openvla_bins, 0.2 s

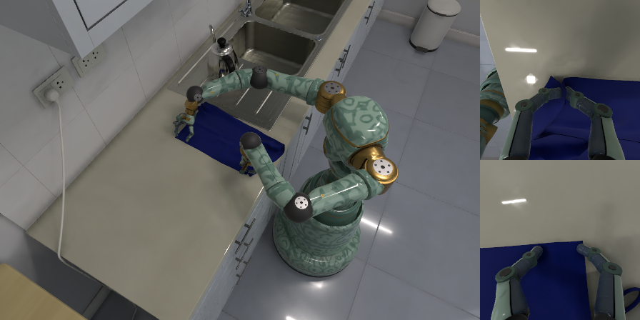R -224 -89 1266, -35 87 34, -84 -45 30, 37, tips 0 -25 97, 0 23 97. L 32 40 1174, 0 55 83, -87 -41 27, 0, tips 0 8 93, 0 -2 91. Camera 1869, 0 -55 -84

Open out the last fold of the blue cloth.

128 128 128 128 128 128 0 128 153 115 128 96 106 128 128 128 128 128 128 0 128 128 128 128 128 128
